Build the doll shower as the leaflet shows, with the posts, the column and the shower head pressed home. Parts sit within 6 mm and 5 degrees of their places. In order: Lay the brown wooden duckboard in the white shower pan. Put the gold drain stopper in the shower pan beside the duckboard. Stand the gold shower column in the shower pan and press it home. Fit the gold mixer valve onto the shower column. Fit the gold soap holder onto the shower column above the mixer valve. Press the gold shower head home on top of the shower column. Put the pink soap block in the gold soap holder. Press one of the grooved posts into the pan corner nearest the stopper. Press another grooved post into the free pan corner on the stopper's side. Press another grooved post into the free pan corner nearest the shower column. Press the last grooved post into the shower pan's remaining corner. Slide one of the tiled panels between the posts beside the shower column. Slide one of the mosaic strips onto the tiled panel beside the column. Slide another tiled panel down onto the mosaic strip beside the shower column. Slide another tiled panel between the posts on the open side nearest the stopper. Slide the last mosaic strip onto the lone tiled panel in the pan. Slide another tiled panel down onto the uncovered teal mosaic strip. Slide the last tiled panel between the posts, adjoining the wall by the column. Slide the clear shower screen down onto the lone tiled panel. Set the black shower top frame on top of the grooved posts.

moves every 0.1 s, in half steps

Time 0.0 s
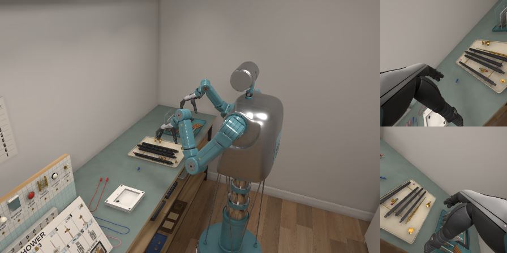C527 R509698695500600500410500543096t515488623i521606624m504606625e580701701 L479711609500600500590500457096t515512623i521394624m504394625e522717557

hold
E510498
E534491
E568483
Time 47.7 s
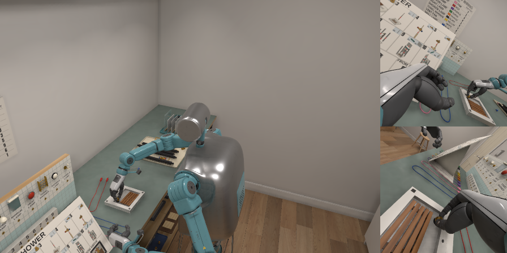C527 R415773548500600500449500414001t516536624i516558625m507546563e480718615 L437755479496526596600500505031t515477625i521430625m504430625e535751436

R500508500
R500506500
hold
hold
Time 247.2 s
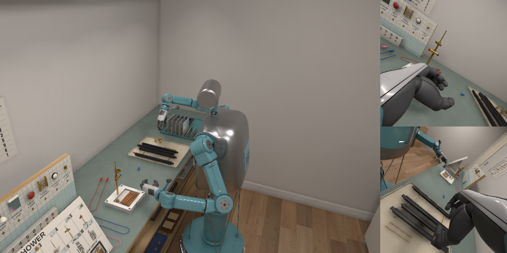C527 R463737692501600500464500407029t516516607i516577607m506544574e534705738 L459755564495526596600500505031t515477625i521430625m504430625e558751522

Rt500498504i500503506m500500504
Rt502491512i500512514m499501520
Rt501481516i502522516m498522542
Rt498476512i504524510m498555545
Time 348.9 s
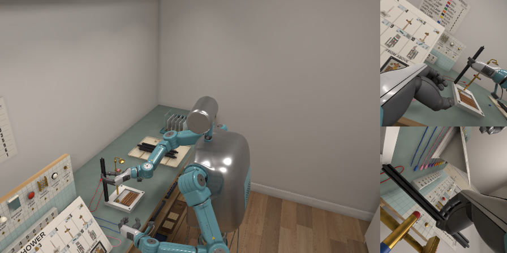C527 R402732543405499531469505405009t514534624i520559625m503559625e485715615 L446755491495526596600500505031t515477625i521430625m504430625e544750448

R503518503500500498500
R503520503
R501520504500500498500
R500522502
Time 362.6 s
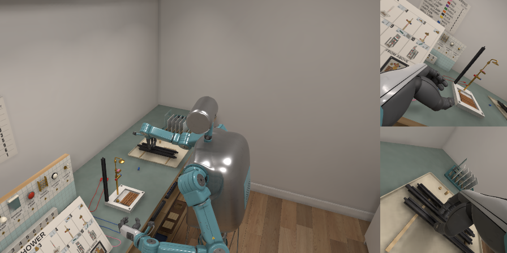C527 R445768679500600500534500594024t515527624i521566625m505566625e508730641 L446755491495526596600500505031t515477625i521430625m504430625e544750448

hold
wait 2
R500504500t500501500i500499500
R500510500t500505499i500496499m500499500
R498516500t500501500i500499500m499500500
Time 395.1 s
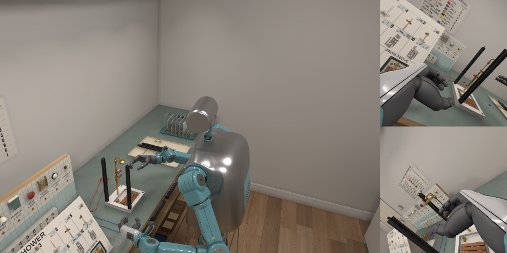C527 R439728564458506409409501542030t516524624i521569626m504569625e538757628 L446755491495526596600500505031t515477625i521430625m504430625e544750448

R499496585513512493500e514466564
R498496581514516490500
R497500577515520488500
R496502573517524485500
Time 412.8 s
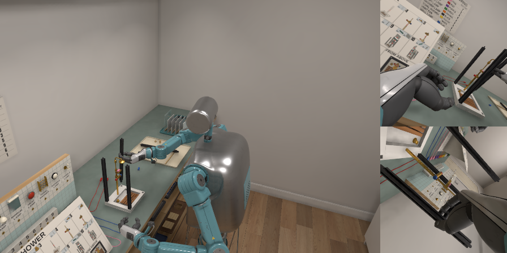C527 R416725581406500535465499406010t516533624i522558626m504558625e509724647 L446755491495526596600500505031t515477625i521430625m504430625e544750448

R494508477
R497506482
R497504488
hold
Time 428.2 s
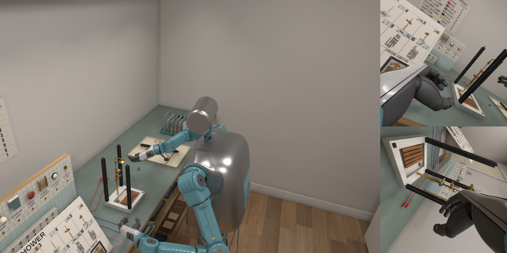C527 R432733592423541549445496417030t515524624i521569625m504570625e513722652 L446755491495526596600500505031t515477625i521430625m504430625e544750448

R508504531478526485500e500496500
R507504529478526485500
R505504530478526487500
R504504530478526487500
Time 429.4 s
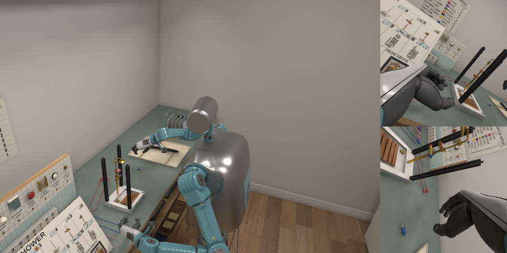C527 R437737612473584547406489467030t515524624i521569625m504570625e514723652 L446755491495526596600500505031t515477625i521430625m504430625e544750448

R505506534478526487500
R505506534478526485500
R505506534478526485500
R505506534478526487500
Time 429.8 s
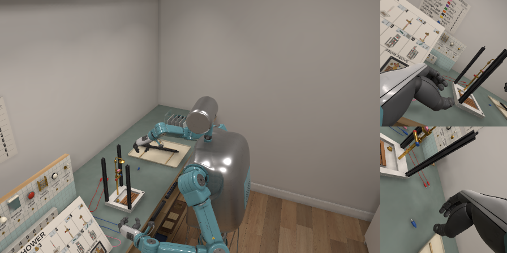C527 R439739619491593535401495487030t515524624i521569625m504570625e515723653 L446755491495526596600500505031t515477625i521430625m504430625e544750448

R506508538481528490500
R504508540482530494500
R505510544487532497500
R506512548490534501500e515500511
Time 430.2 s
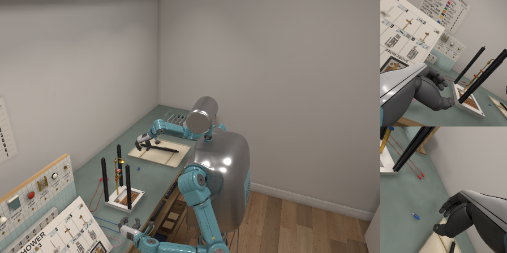C527 R440741627501597524400499510030t515524624i521569625m504570625e517723654 L446755491495526596600500505031t515477625i521430625m504430625e544750448

R507514550493536504500
R505514550493536506500
R505514550495536505500
R505514550495536503500
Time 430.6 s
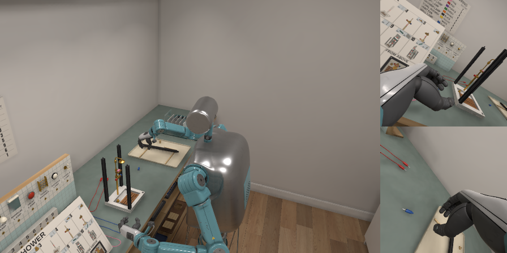C527 R442744638504598519407496536030t515524624i521569625m504570625e520724655 L446755491495526596600500505031t515477625i521430625m504430625e544750448

R505516550495536503500
R507516552495536505500
R507514550495536505500
R507514550493538506500
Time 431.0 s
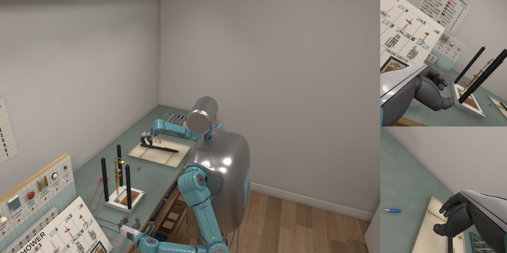C527 R443747648504599513420496560030t515524624i521569625m504570625e523726656 L446755491495526596600500505031t515477625i521430625m504430625e544750448

R507516550493538506500
R507516550495536503500
R507514552495536503500
R507514550495536505500
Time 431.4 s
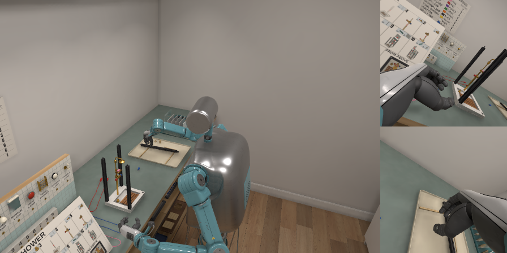C527 R444750658504600507437497577030t515524624i521569625m504570625e524727656 L446755491495526596600500505031t515477625i521430625m504430625e544750448

R505514552495536505500e500498502
R505514550495536503500
R507514550495536503500
R506514548495536505500
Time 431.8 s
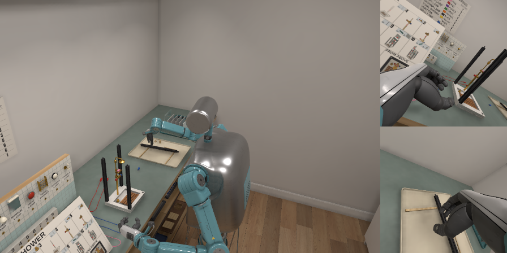C527 R445754670502600502463499593030t515524624i521569625m504570625e524727656 L446755491495526596600500505031t515477625i521430625m504430625e544750448

R506516548497536505500
R504518548499536502500i500501500m500501500
R504518547498538500500t501504499i500498500m500499500
R506518546500538500500t501500500i500500501
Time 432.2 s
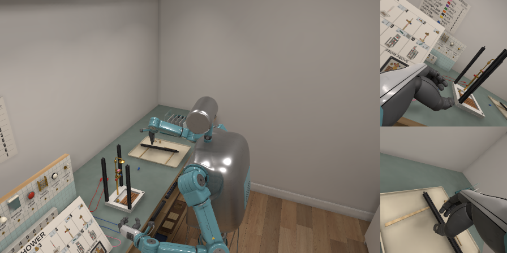C527 R446757679501600499486501599030t515525624i521569625m504570625e521727654 L446755491495526596600500505031t515477625i521430625m504430625e544750448

R504518547500538502500t501503500i500498500m500499500
R504518547502536501500t500499500i500501500
R503518545502536500500
R503518545502536500500t500499500i501500500m500501500
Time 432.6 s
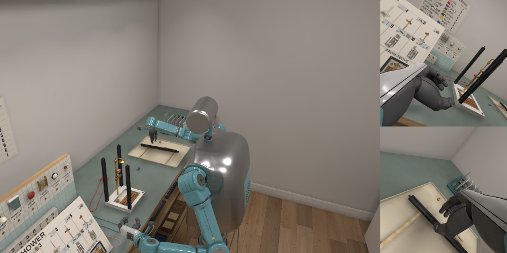C527 R447761690500600499517501599028t515526624i521569625m504569625e515725651 L446755491495526596600500505031t515477625i521430625m504430625e544750448

R503520536500530500500i500499500m500499500
R505522530500524500500i500499500
R503522520502516500500t500503500i499498500
R503522512502510500500t500500501i499500500
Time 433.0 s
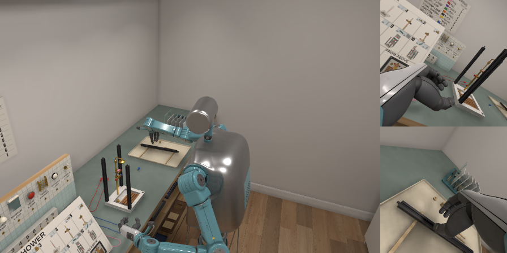C527 R448765695500600499532500595027t515526624i521568625m504568625e509723649 L446755491495526596600500505031t515477625i521430625m504430625e544750448

R499516504t500504499i500497499m500499500
R500512502t500499500i500501500m500500501
hold
hold
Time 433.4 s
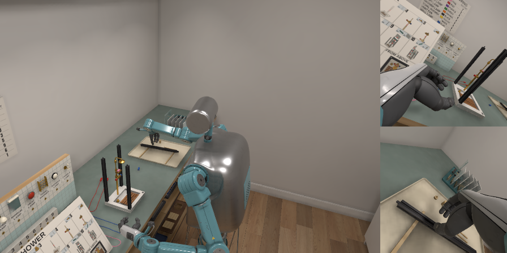C527 R448768696500600500534500594027t515526624i521568625m504568626e509723648 L446755491495526596600500505031t515477625i521430625m504430625e544750448

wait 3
R500502498500498500500
R501506496500496502500
R502512493500492502500
R506516490500490500500
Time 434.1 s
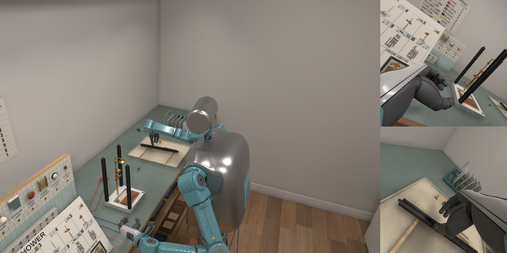C527 R448769695500600500531500595027t515526624i521568625m504568626e511725648 L446755491495526596600500505031t515477625i521430625m504430625e544750448

R504518491498490500500
R502518491498492500500
R501512496
R502510500500498500500
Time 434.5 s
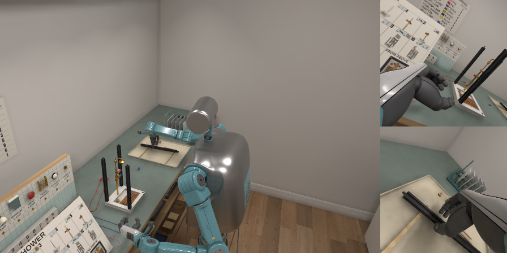C527 R449773693499600499525501597027t515526624i521568625m504568626e513728649 L446755491495526596600500505031t515477625i521430625m504430625e544750448

hold
hold
hold
R500500500
R501504498
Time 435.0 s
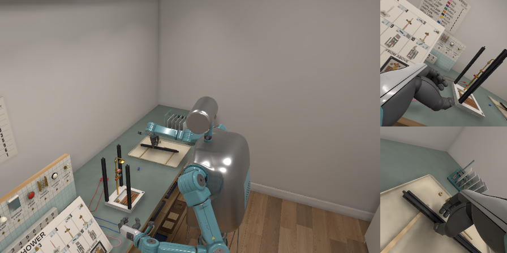C527 R449773693499600499525501597027t515526624i521568625m504568626e514728649 L446755491495526596600500505031t515477625i521430625m504430625e544750448

R501506498
R502508500
R500508500
R500508500
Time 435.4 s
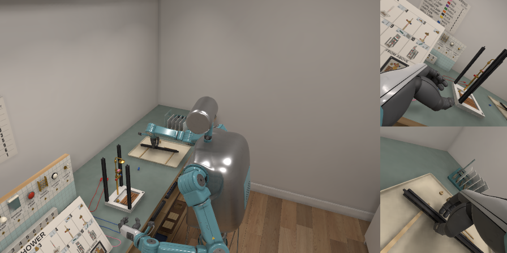C527 R449775693499600499525501597027t515526624i521568625m504568626e514729648 L446755491495526596600500505031t515477625i521430625m504430625e544750448

R500506500
R500506500
R500506500
hold
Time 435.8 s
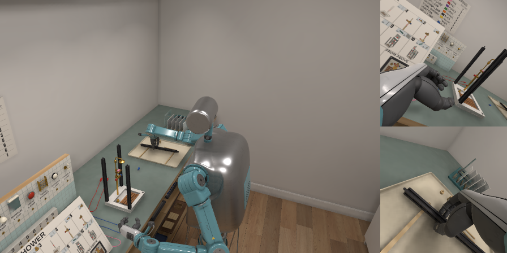C527 R449776693499600499525501597027t515526624i521568625m504568626e514729648 L446755491495526596600500505031t515477625i521430625m504430625e544750448

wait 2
Rt500504500i500496500m500494499
hold
Ri500495500
Rt500503500i500495500m500495500
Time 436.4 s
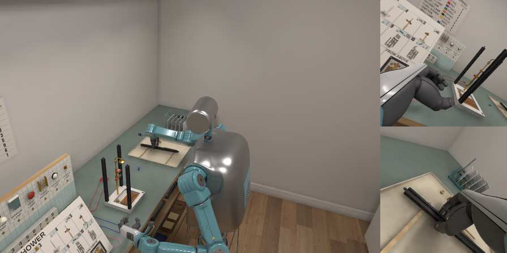C527 R449776693499600499525501597019t515530624i521564625m504563625e514729648 L446755491495526596600500505031t515477625i521430625m504430625e544750448

Rt500503500i500495500
Rt500503500i500495500m500496500
Rt500503500i500495500m501500500
Rt500499500i500499500
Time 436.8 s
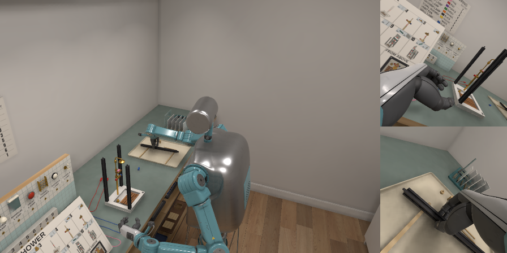C527 R449776693499600499525501597013t515531624i521559626m504560625e514729648 L446755491495526596600500505031t515477625i521430625m504430625e544750448

Rt500507498i500496498m500497499
Rt501515495i500491496m500494498
Rt502521493i499487495m500493497
hold
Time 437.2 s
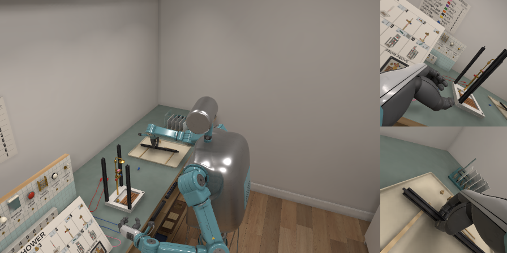C527 R449776693499600499525501597010t515533624i521558625m504559625e514729648 L446755491495526596600500505031t515477625i521430625m504430625e544750448

Rm500493497
hold
hold
hold
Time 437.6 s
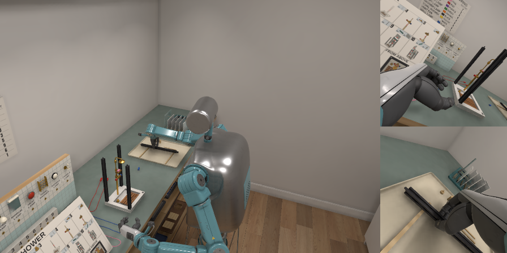C527 R449776693499600499525501597010t515533624i520558625m504558625e514729648 L446755491495526596600500505031t515477625i521430625m504430625e544750448

R500494500
R500490500e504492507
R500482500
R502478501
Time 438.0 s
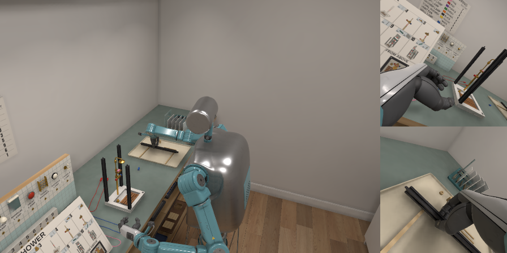C527 R449775693499600500525501597010t515533624i520558625m504558625e514728649 L446755491495526596600500505031t515477625i521430625m504430625e544750448

R502474500
R500472500
R498476500
R498480500
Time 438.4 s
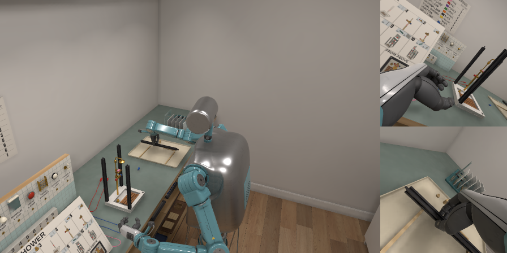C527 R449769693499600500525501597010t515533624i520558625m504558625e514726650 L446755491495526596600500505031t515477625i521430625m504430625e544750448

hold
hold
hold
R500492498
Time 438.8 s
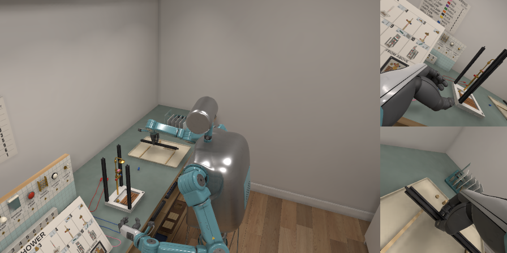C527 R449768693499600499525501597010t515533624i520558625m504558625e514726650 L446755491495526596600500505031t515477625i521430625m504430625e544750448

R501484498
R501472498
R502464493
R501456487501498504500
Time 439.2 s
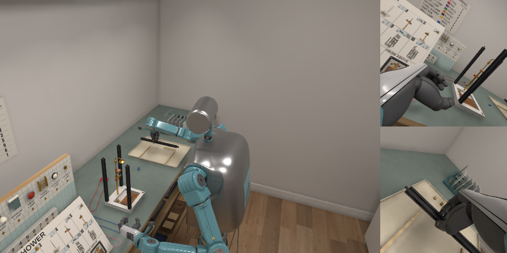C527 R449762692499600500525501597010t515533624i520558625m504558625e514725651 L446755491495526596600500505031t515477625i521430625m504430625e544750448

R499454482500496508500t501519493
R495456474502492514500
R490460468501490520500
R488464462502488524500
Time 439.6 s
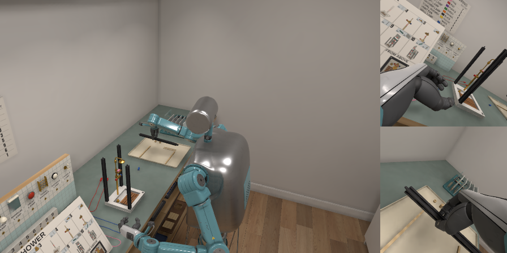C527 R448753687489599501520502598010t515534624i520558625m504559625e518726653 L446755491495526596600500505031t515477625i521430625m504430625e544750448

R487466458501486527500
R487468456501486529500e531514509
R487468456501486529500
R484470454503486528500
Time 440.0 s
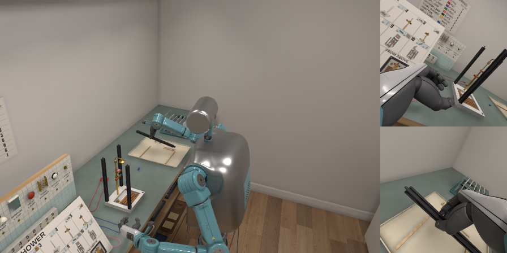C527 R444746678468595500509503600010t515534624i520558625m504559625e524729655 L446755491495526596600500505031t515477625i521430625m504430625e544750448

R484468454501486529500
R485468456502486531500
R485470458501486529500
R487472456501486529500
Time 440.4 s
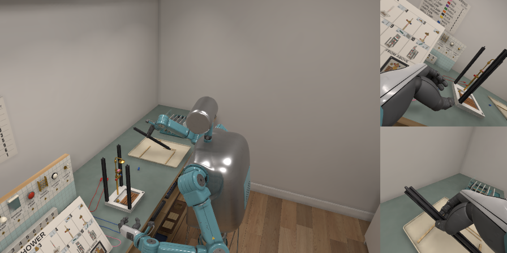C527 R440739668449586497498502600010t515534624i520558625m504559625e529733654 L446755491495526596600500505031t515477625i521430625m504430625e544750448

R488472453501486529500
R490474453499484527500
R491478451494482524500e524514498
R494484446491480523500t500518494
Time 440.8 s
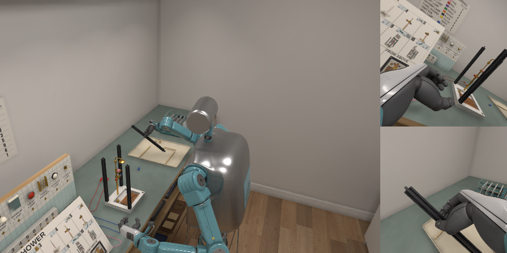C527 R437733658433574489486502599010t515534624i520558625m504559625e533737653 L446755491495526596600500505031t515477625i521430625m504430625e544750448

R498488443491478523500
R500490442491478523500
R500490444491478521500
R500490442489478521500
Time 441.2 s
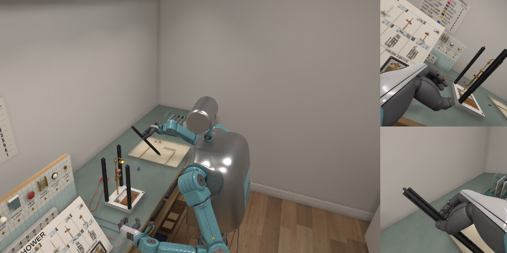C527 R437730645425561474470504595010t514533624i520558625m504559625e539741651 L446755491495526596600500505031t515477625i521430625m504430625e544750448

R498490443489478521500e526518489
R498490443489478523500
R500488442491478523500
R500490442491478521500
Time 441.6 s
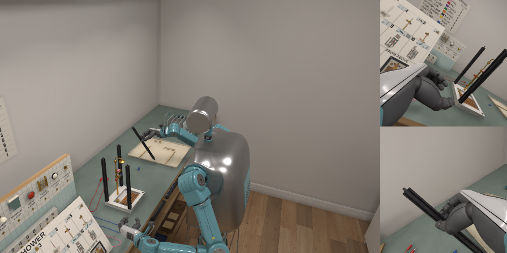C527 R436727632422546457454505589010t514533624i520558625m504559625e544745648 L446755491495526596600500505031t515477625i521430625m504430625e544750448

R497490441489478521500
R497490441489478521500e515516488
R500490442489478521500t502519493
R501492440491476521500
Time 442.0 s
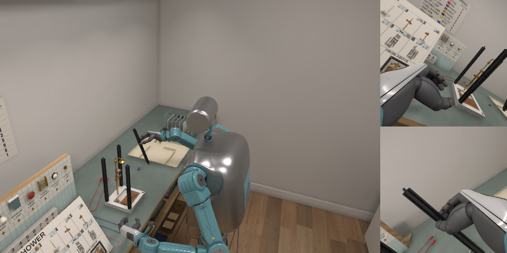C527 R436724619424530442440503580010t514533624i520558625m504559625e547749645 L446755491495526596600500505031t515477625i521430625m504430625e544750448

R504494435490476519500
R513496429487474516500
R519498423487474514500
R525500419486472512500
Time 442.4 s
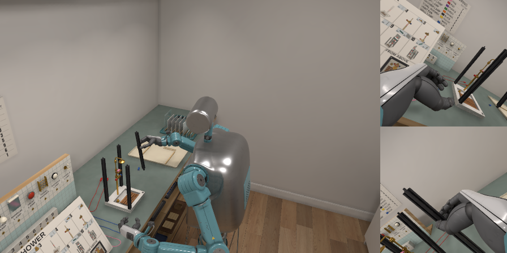C527 R439722603434516427426501567009t514533624i520558625m504559625e549752641 L446755491495526596600500505031t515477625i521430625m504430625e544750448

R526502417488472509500
R527502419488472509500
R527502419488472509500
R521504422489474507500e494500500
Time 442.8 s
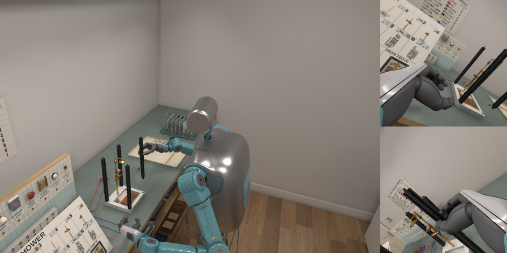C527 R445722585449504414414500551009t514534624i520558625m504559625e551753639 L446755491495526596600500505031t515477625i521430625m504430625e544750448

R514506426493476504500
R508508436496480501500
R505510445498486500500
R502512460498490500500t503518494
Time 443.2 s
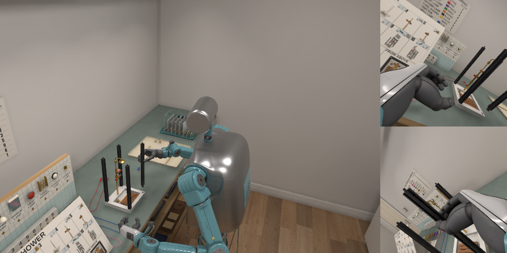C527 R448723572461500408408500539009t514534624i520558625m504559625e547754637 L446755491495526596600500505031t515477625i521430625m504430625e544750448

R499512473500492500500
R498510486
R499508494500498500500
hold
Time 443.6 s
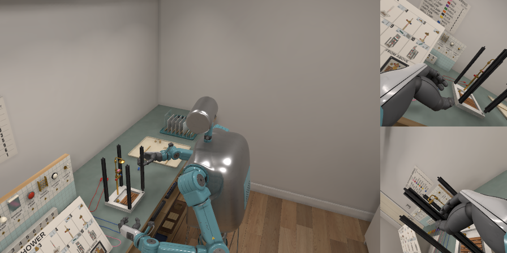C527 R448726567466500406406501534010t515533624i520558625m504558625e546755636 L446755491495526596600500505031t515477625i521430625m504430625e544750448

hold
hold
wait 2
R500502500500502500500
R500504500500504500500
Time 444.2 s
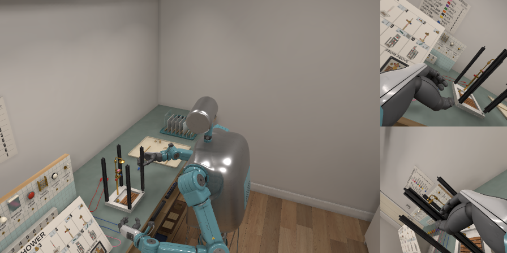C527 R448727567465500406406500535010t515533624i520558625m504558625e546755636 L446755491495526596600500505031t515477625i521430625m504430625e544750448

R502506500500506500500
R502508500500506500500
R500510500500504502500
R500510500
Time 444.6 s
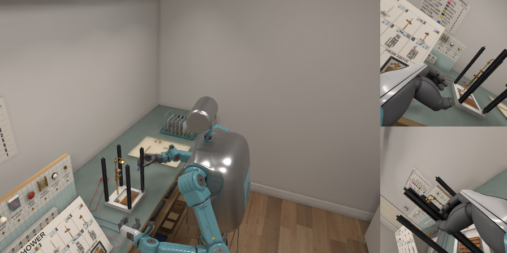C527 R448728567462500408408500538010t515533624i520558625m504558625e548757632 L446755491495526596600500505031t515477625i521430625m504430625e544750448

R500508500500502500500
R500504500
hold
hold
R500500500
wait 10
R502500500
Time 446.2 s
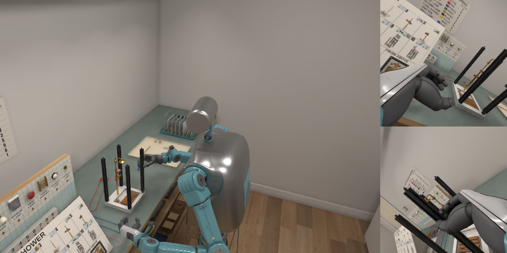C527 R448729567461500408408500539010t515533624i520558625m504558625e549757632 L446755491495526596600500505031t515477625i521430625m504430625e544750448

hold
hold
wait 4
R500500502
hold
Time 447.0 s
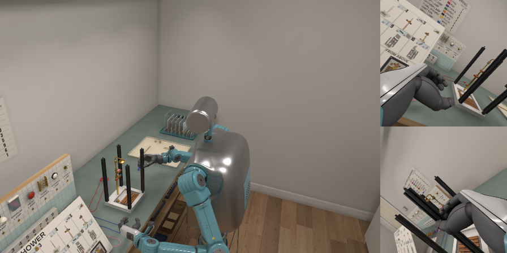C527 R448729567461500408408500539010t515533624i520558625m504558625e549757632 L446755491495526596600500505031t515477625i521430625m504430625e544750448

hold
hold
hold
hold
hold
R498500499
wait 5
R500502500
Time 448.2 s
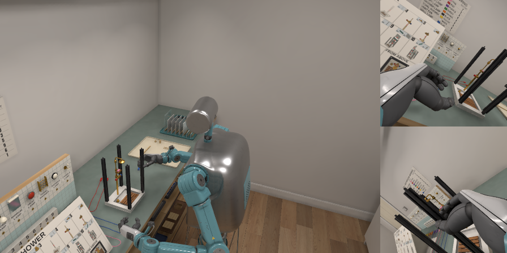C527 R448729567461500408408500539010t515533624i520558625m504558625e549757632 L446755491495526596600500505031t515477625i521430625m504430625e544750448

R500504500
R500506500
R500508500
R500508500
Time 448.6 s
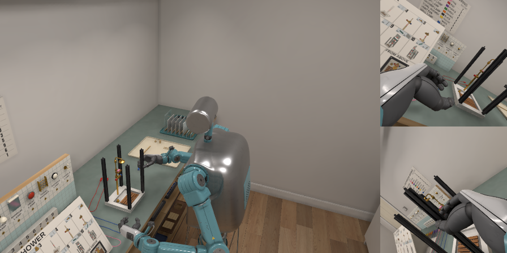C527 R448730567461499408408500539010t515533624i520558625m504558625e549757632 L446755491495526596600500505031t515477625i521430625m504430625e544750448

R500508500
R500508500
R500510500
R500500500
